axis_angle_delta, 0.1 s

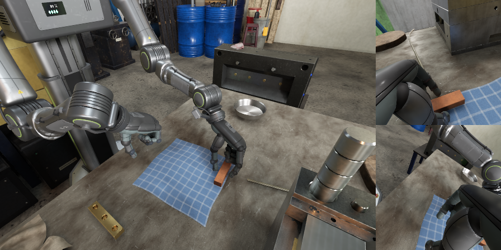R 579 -147 109, -7 0 -100, 4 100 0, 31, tips 18 22 148, 18 89 149, 7 52 88, -12 48 79, -25 46 71. L 805 -19 22, 4 -40 -92, -99 -11 0, 21, tips 18 -28 148, 18 -84 149, 7 -52 88, -12 -48 79, -25 -47 71. Camera 951 -414 515, -47 65 -60, 82 57 -2

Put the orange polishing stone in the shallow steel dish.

right position: 0.0 0.0 0.0; gripper: 3.1; thumb: 0.0 -0.1 0.0; index: 0.0 0.0 0.0; middle: 0.0 0.0 0.0; ring: -0.1 0.0 0.0; little: 0.0 0.0 0.1
left position: -0.1 0.0 -0.3; rotation: 0.51 -0.29 0.81 0.1; gripper: 2.2; thumb: 0.0 0.0 0.0; index: 0.0 0.1 0.0; middle: 0.0 0.0 0.1; ring: 0.0 0.0 -0.1; little: 0.1 0.0 0.0
